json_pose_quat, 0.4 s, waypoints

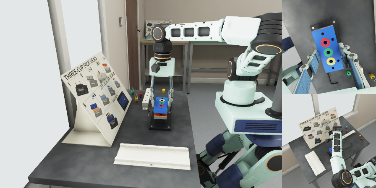R 380 108 945, 1 0 -100, 100 -6 1, 52. Camera 389 923 1314, 9 -92 -38, -100 -8 -2
{"arm": {"position": [0.380, 0.108, 0.945], "rotation": [0.003, 0.729, 0.685, 0.006], "gripper": 0.052}}

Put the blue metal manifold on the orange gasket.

{"arm": {"position": [0.380, 0.108, 0.934], "gripper": 0.042}}
